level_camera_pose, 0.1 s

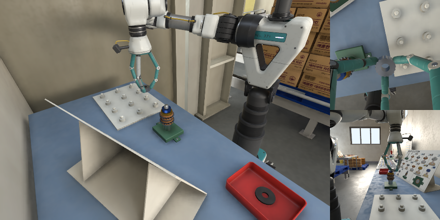R -100 330 645, 0 100 0, 12 0 99, 33, tips 0 -22 198, 20 12 199, -20 12 199. Base. Camera 490, -3 57 82, 100 6 0
R475582411500600500512500599033t500500500i500500500m500500500 B500500500

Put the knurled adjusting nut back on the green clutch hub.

R487580398500600500493500600018t500518494i477486490m524485490
